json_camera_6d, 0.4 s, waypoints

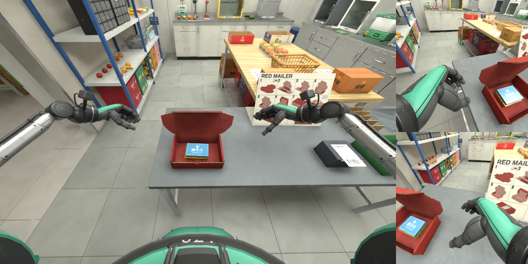R 266 -35 559, -62 55 56, -1 -72 70, 88, tips 15 -5 125, 21 98 126, 4 99 126, -13 99 122, -28 100 104. L -269 -38 560, 63 54 55, -3 73 -68, 36, tips 15 -21 124, 21 -72 125, 4 -73 125, -13 -73 122, -27 -75 110. Base. Head -1 45. Camera 588, 0 -67 -74
{"right": {"position": [0.266, -0.035, 0.559], "rotation": [-0.788, -0.422, -0.449, -0.013, -0.717, 0.697], "gripper": 0.088, "thumb": [0.015, -0.005, 0.125], "index": [0.021, 0.098, 0.126], "middle": [0.004, 0.099, 0.126], "ring": [-0.013, 0.099, 0.122], "little": [-0.028, 0.100, 0.104]}, "left": {"position": [-0.269, -0.038, 0.560], "rotation": [0.774, -0.411, -0.481, -0.035, 0.731, -0.681], "gripper": 0.036, "thumb": [0.015, -0.021, 0.124], "index": [0.021, -0.072, 0.125], "middle": [0.004, -0.073, 0.125], "ring": [-0.013, -0.073, 0.122], "little": [-0.027, -0.075, 0.110]}, "base": [0.000, 0.000, 0.000], "head": [-0.011, 0.778]}

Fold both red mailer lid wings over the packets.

{"right": {"position": [0.197, -0.077, 0.591], "rotation": [-0.756, -0.420, -0.502, -0.066, -0.714, 0.697], "gripper": 0.056, "thumb": [0.015, 0.013, 0.125], "index": [0.021, 0.081, 0.126], "middle": [0.004, 0.079, 0.126], "ring": [-0.013, 0.079, 0.122], "little": [-0.027, 0.090, 0.108]}, "left": {"position": [-0.203, -0.079, 0.590], "rotation": [0.737, -0.415, -0.533, -0.081, 0.729, -0.680], "gripper": 0.036, "thumb": [0.015, -0.021, 0.124], "index": [0.021, -0.072, 0.125], "middle": [0.004, -0.072, 0.126], "ring": [-0.014, -0.074, 0.122], "little": [-0.027, -0.075, 0.110]}, "base": [0.000, 0.000, 0.000], "head": [-0.011, 0.778]}
